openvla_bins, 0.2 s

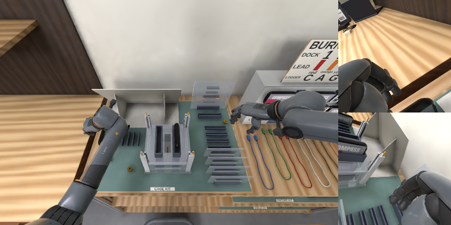R 287 51 616, 0 62 79, -65 -60 47, 50, tips 17 14 124, 27 80 124, 6 81 125, -16 80 121. L -345 80 776, 0 44 90, 100 7 -4, 34, tips 17 -22 124, 26 -72 124, 6 -72 125, -15 -72 121. Base. Head -1 52. Camera 775, 0 -62 -78

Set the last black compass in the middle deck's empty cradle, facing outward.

128 128 128 128 128 128 132 128 128 128 128 128 128 128 128 128 128 128 128 128 138 141 128 128 128 89 128 128 128 128 128 128 128 128 128 128 128 128 128 128 128 128 128
